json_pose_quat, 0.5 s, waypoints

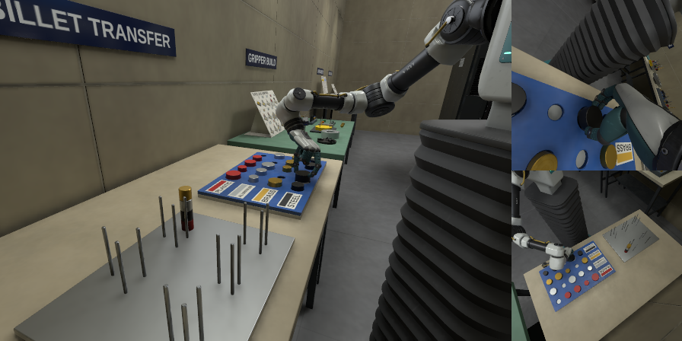R 303 -386 43, 17 13 -98, -61 79 0, 44, tips 16 16 124, 24 74 126, 6 76 126, -10 42 56, -22 42 51. Base. Camera 613 395 339, -17 -93 -34, -99 17 3
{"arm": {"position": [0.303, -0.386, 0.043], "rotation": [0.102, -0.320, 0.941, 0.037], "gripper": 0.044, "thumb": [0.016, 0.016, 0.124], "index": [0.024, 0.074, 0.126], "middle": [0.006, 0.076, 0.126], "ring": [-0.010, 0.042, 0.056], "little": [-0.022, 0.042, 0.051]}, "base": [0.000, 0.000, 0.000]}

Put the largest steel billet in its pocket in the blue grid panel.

{"arm": {"position": [0.302, -0.386, 0.031], "gripper": 0.029, "thumb": [0.016, 0.046, 0.116], "index": [0.022, 0.062, 0.123], "middle": [0.006, 0.059, 0.120], "ring": [-0.011, 0.042, 0.056], "little": [-0.021, 0.041, 0.052]}}
